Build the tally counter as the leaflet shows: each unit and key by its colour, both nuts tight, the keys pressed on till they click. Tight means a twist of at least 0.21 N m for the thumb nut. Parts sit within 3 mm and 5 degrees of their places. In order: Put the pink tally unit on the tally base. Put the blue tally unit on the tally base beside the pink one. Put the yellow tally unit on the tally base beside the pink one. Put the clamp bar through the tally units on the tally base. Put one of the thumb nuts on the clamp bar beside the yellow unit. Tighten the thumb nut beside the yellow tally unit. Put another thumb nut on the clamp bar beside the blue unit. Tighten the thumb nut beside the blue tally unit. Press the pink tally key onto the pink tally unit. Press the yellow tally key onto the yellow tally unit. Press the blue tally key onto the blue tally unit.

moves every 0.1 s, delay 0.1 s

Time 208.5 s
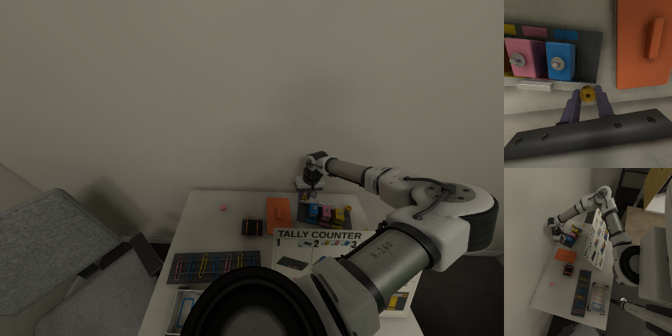C544 R562663363500600500400500494027e583562286

R500502500
R500502500
R500502500
hold
R500501500
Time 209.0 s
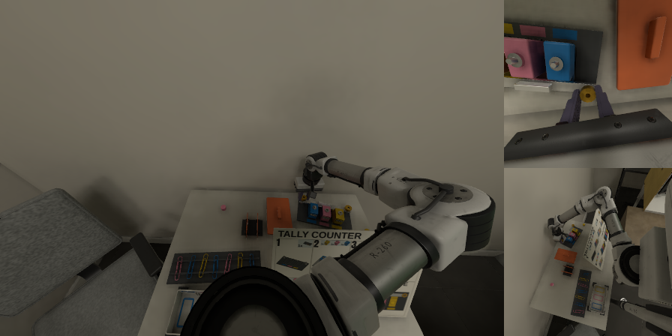C545 R561665362500600500400500494027e581564285

R500502500
hold
R500502500
hold
R500500500
hold
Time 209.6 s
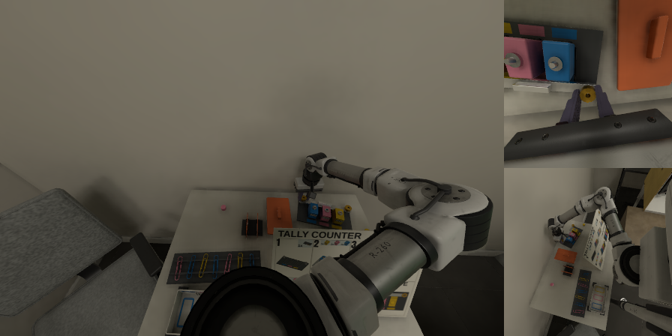C545 R560663364500600500400500495027e581562287

hold
hold
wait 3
R500500499500496500500
R500501499500491500500
R500502499500491500500
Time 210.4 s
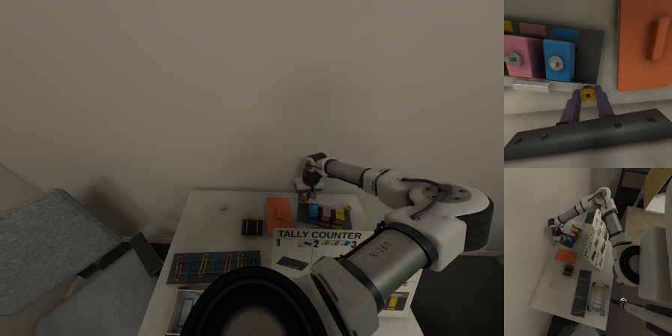C545 R561666362500600500400500491027e581564285

R500503500
R500503500
hold
hold
R500503500500499500505
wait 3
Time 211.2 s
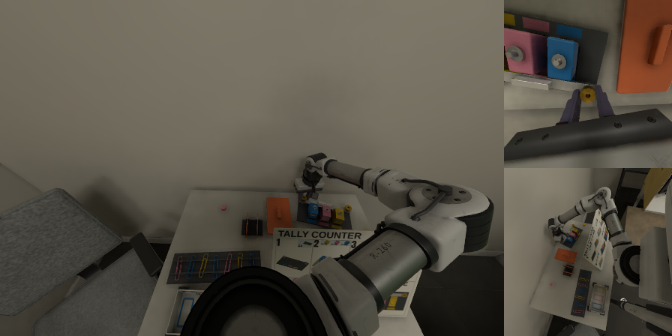C545 R560663364500600500401500486027e581563287

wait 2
R500503500499502500500
R500503500499508500500
R500503500500513500500
R500500500500496500500
hold
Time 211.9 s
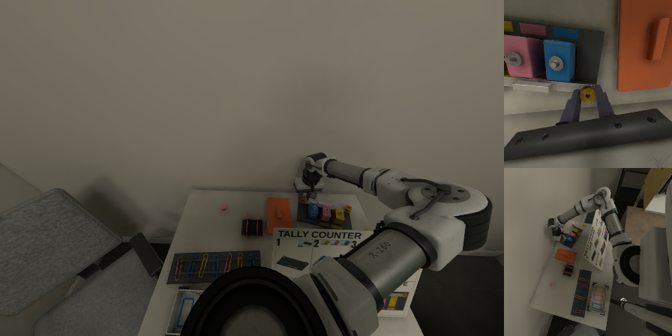C545 R560663364500600500400500495027e581562287

R500500500500495500500
hold
hold
R500500500500500500515
hold
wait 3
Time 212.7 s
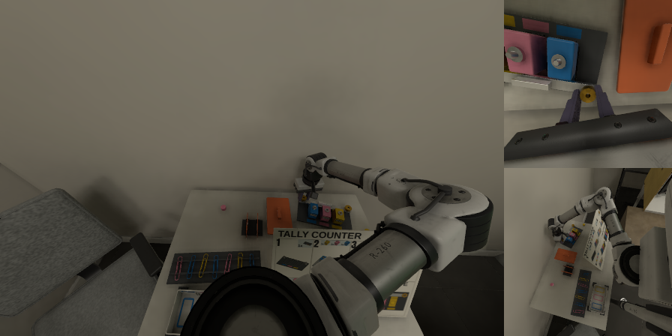C545 R561666362500600500401500487027e581565285

hold
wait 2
R500500500500499500500
R500500500500498500500
hold
hold
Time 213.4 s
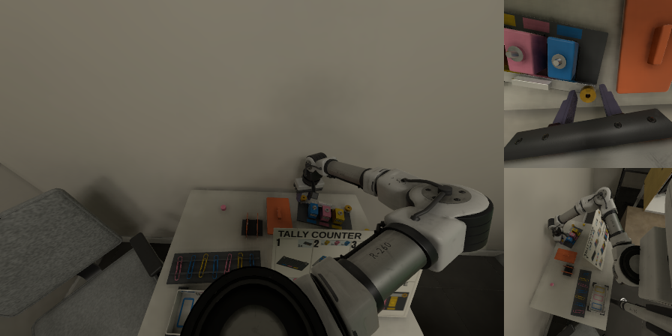C544 R562665363500600500401500485042e583564286

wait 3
R500500500500500500495
hold
hold
R500500500500500500495
hold
R500500500500500500495
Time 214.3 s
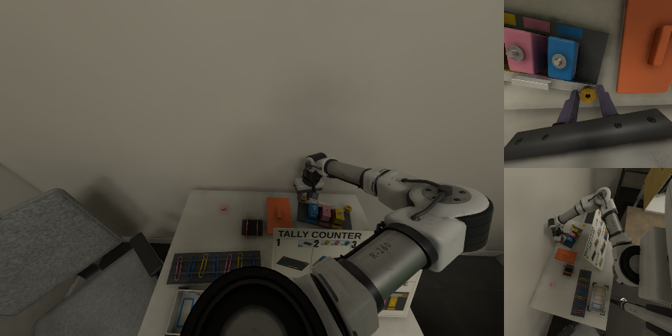C544 R562665363500600500401500485033e583564286

hold
R500500500500500500495
hold
hold
hold
R500500500500500500495
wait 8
R500500500500502500500
R500500500500506500500
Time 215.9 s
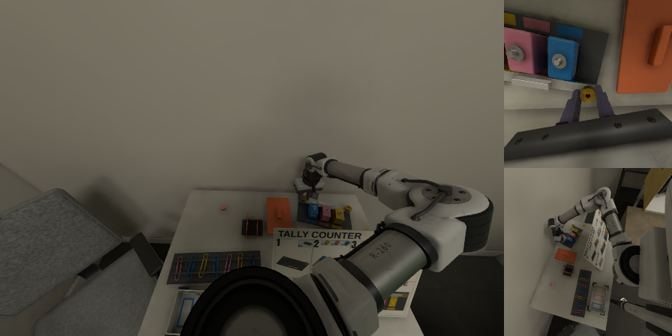C544 R562665363500600500401500485027e583564286

R500500500500509500500
R500500500500511500500
R500500500500511500500
R500500500500511500500
R500500500500512500500
